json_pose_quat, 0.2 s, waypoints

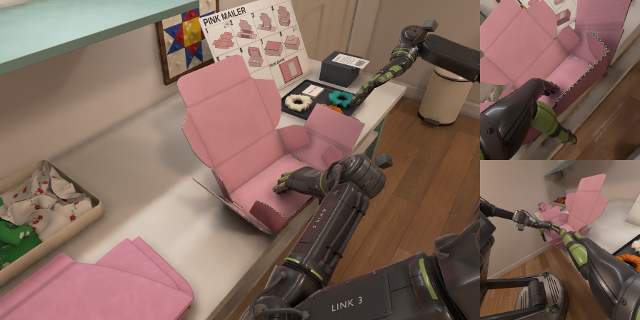R 340 -326 136, -62 55 -57, 65 76 2, 30, tips 56 104 75, 27 144 96, 4 153 102, -17 145 97, -40 120 89. L 379 15 10, 10 -3 -100, -96 26 -10, 96, tips 15 12 123, 21 -106 124, 4 -106 125, -13 -107 122, -28 -105 102. Base. Camera 135 528 596, 50 -58 -64, -76 -65 0
{"right": {"position": [0.340, -0.326, 0.136], "rotation": [0.433, -0.303, -0.831, -0.172], "gripper": 0.030, "thumb": [0.056, 0.104, 0.075], "index": [0.027, 0.144, 0.096], "middle": [0.004, 0.153, 0.102], "ring": [-0.017, 0.145, 0.097], "little": [-0.040, 0.120, 0.089]}, "left": {"position": [0.379, 0.015, 0.010], "rotation": [0.030, -0.606, 0.794, -0.039], "gripper": 0.096, "thumb": [0.015, 0.012, 0.123], "index": [0.021, -0.106, 0.124], "middle": [0.004, -0.106, 0.125], "ring": [-0.013, -0.107, 0.122], "little": [-0.028, -0.105, 0.102]}, "base": [0.000, 0.000, 0.000]}

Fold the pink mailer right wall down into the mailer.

{"right": {"position": [0.346, -0.327, 0.124], "rotation": [0.315, -0.236, -0.893, -0.218], "thumb": [0.057, 0.104, 0.075], "index": [0.027, 0.143, 0.097], "middle": [0.004, 0.154, 0.101], "ring": [-0.018, 0.145, 0.097], "little": [-0.040, 0.122, 0.086]}, "left": {"position": [0.376, 0.016, 0.005], "rotation": [0.022, -0.607, 0.794, -0.028], "gripper": 0.088, "middle": [0.004, -0.095, 0.127]}}
